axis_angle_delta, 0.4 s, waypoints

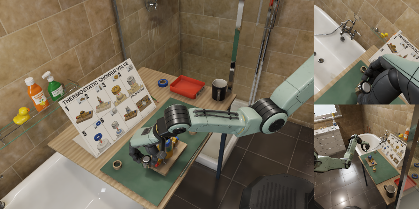R 658 423 966, -1 -1 -100, 100 0 -1, 33, tips 20 29 148, 31 81 150, 8 82 150, -14 52 67. Camera 342 872 1691, 36 -67 -65, -91 -41 -9

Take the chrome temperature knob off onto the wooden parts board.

position: 0.2 1.7 -6.6; rotation: 0.79 -0.61 0.09 0.6; gripper: 1.9; thumb: 0.2 1.8 -0.4; index: -0.2 -0.9 -0.2; middle: 0.0 -0.8 -0.3; ring: 0.0 0.0 0.0
